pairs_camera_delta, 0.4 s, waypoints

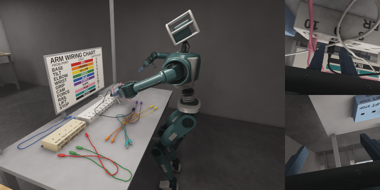R -13 -268 1652, -63 61 47, -31 36 -88, 110. L -244 -3 1343, -81 37 46, -33 36 -87, 30. Base. Camera 598, 3 -92 -39

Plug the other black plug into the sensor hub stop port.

R: position x=+0 y=+0 z=+0 | L: position x=+46 y=-21 z=-63 rotation rx=-1.6 ry=+1.6 rz=-5.0 | base forward=+0 left=+0 turn_left=+0.0
